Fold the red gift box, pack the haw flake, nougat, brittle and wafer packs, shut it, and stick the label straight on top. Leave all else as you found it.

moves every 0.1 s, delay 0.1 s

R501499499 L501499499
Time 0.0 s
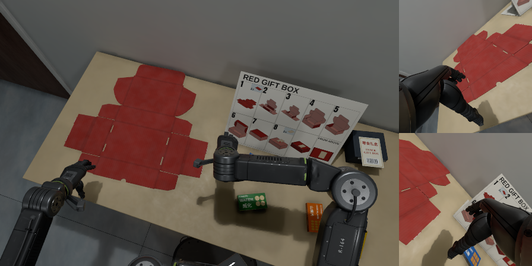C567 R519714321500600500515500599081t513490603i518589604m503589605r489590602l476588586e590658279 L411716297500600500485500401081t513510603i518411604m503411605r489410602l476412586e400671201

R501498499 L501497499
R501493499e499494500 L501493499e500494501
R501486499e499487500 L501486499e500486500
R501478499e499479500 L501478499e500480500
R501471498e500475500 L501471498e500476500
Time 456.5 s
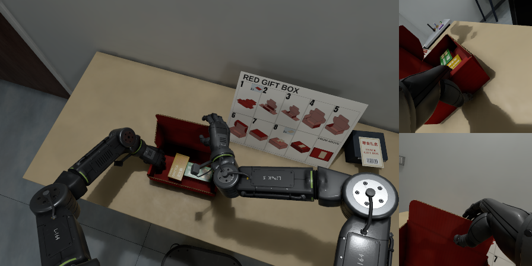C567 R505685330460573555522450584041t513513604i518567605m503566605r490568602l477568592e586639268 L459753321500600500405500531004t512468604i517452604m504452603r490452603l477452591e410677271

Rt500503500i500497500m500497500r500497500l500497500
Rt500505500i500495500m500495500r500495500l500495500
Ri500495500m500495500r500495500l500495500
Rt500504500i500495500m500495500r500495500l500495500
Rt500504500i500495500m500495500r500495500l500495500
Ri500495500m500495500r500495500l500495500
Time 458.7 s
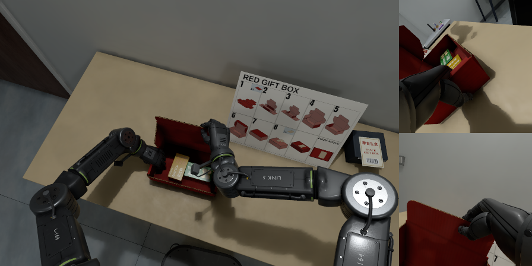C567 R505685330460573554522450584000t513532603i518543606m503541604r489540603l477540592e586639268 L459753321500600500405500531004t512468604i516452604m503452604r489452603l477452591e410677271

Rt503525487 Li501519490r501502499
Rt503526487i498483492
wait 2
R500499497503500499500
R499500495506500499500
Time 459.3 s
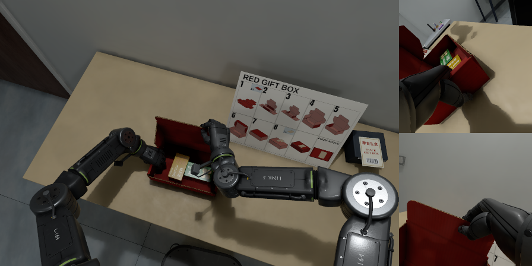C567 R505685329460573555521449583000t513532604i518543606m505541604r489539602l477540592e586639268 L459753321500600500405500531004t512468604i516452604m503452604r489452603l477452591e410677271

R499501494508500498500
R499502493509500498500
R499502493509500498500
R499503493509500498500
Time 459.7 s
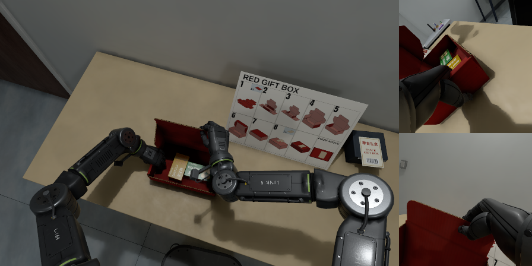C567 R504686328461569561520441578000t513532604i518543606m505541604r489538602l477540592e586642269 L459753321500600500405500531004t512468604i516452604m503452604r489452603l477452591e410677271

R499504494509500498500
R500504495509500498500
R500506496509500498500e497518500
R500507496509501497500e498521499
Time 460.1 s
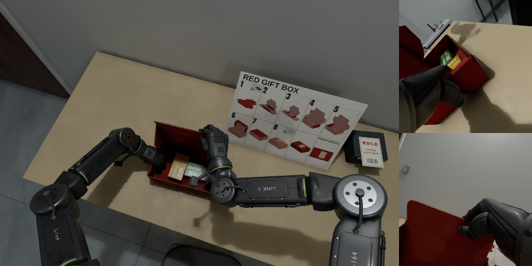C567 R504686326462563568518433572000t514532604i518543606m505541604r489538602l477540592e585645269 L459753321500600500405500531004t512468604i516452604m503452604r489452603l477452591e410678271

R500508496509501497500e499524498
R500509498509501498500t501525488e498522498 Lt507470484m501508496
R501508499506500499500e498516498
hold
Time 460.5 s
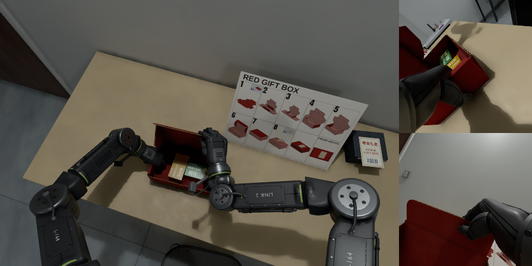C567 R504687325464557574517426565000t514532603i518543606m505541604r489539602l477540592e585651268 L459753321500600500405500531004t512468604i516452604m503452604r489452603l477452591e410678271

Ri498481491r502495498l500498499
hold
Lr499501500
hold
R501506501502501500500t500524488i499481491m499494496l502499500
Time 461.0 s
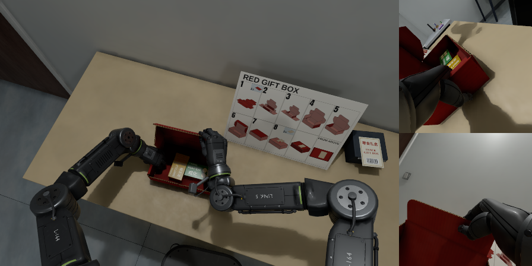C567 R504687325464557574516426565000t514533603i517544606m505542604r490539602l477540592e585652268 L459753321500600500405500531004t512468604i516452604m503452604r488452603l477452591e410678271

R501508500504501499500e498513498 Lt507470483r500499500
R501510500506501498500e498519497
R501511500507501498500e498521496
R501512501508501498500t499523489m502494497l501498499e498522496 Lt505471485i501518492m501506497r502506497
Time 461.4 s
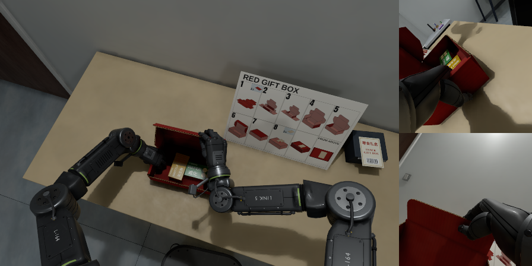C567 R503688324465553577515422560000t514533603i518544606m502542604r490540603l478540592e585656267 L459753321500600500405500531003t512468604i516452604m503452604r488451603l477452591e410678271

R501513501508501498500t502524488i498482492r500496498l500498499e497522495
R501514502507500498500e497522495 Lt506471484i501518491m501507496r501504499
R501515502507500499500e497521495 Li502519490r500502500
R501515503507500499500e497521495
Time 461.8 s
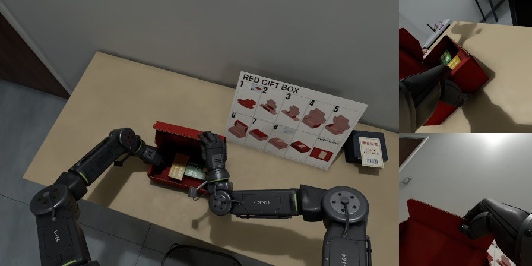C567 R504690324466546582512416553000t515534603i519543606m505543605r489542604l477542592e585661266 L459753321500600500405500531004t512468604i516452604m503452603r490453603l477452591e410678271

R501515502507501499500e496521494 Li500518491m501507496
R501513502506501499500e496520494
R500513500506501499500e496519493
R500512500504500499500t503526487i498485493m499494497r502492496e497516494 Li499517492m500508496
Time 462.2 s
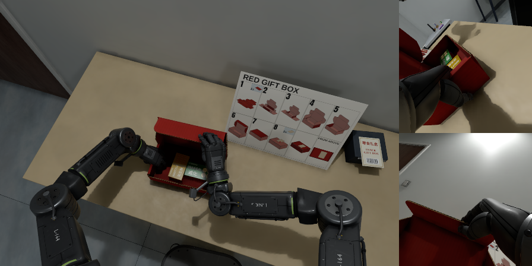C567 R504693325467540586511411545000t514532604i518541605m505543604r488543604l477542593e584667264 L459753321500600500405500531004t513468604i518452604m504452603r489453603l477452591e410678271

R500509500503500500500
hold
Rt504527486i499487494r503491496 Lt506470484i502519490r500501500
hold
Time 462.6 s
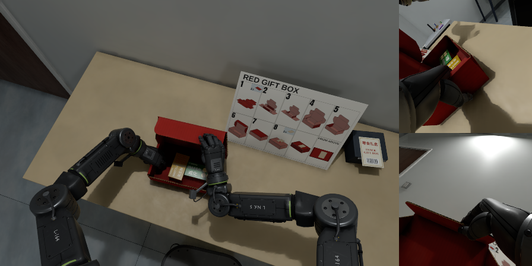C567 R503694325468537587509410542000t513531604i517541605m503543604r488544604l477542593e583670263 L459753321500600500405500531003t512468604i514452604m503452603r489452603l477452591e410678271

hold
Li500518491r500501500
Rt504528485i498488494r502492496l500497499
R501507501502500500500e498510496
R501509501507500499500e497519492 Li499517492r500499500
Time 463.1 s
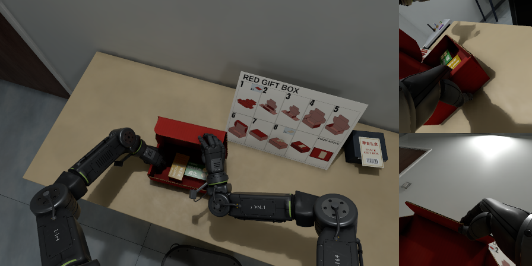C567 R504694325468537587509410542000t513531604i517541605m503543605r489544604l477543593e583670263 L459753321500600500405500531004t513468604i518452604m503452603r489452603l477452591e410678271

R501512501510500499500e496525489
R502513501512500499500e494527488
R502513501512500498500e493526487 Lt505471484i503519490m501506497r501505498
R502513502512500498500e492524487
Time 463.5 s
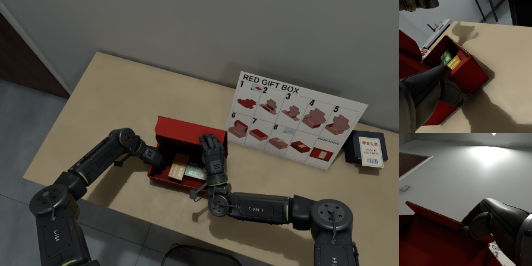C567 R504696325469526591507405530000t513532604i515542605m503544605r489545604l476543593e582678259 L459753321500600500405500531003t512468604i514452604m503452603r489451603l477452591e410678271

R502513502511500498500e491523488 Lt506471484m501507496r500503499
R502513502511500498500e490522488
R502513502511500498500t506527486i501486494m501492496r501492496l499496498e489521489 Li500518491m501508496r500501499
R502512503511500498500e488519490
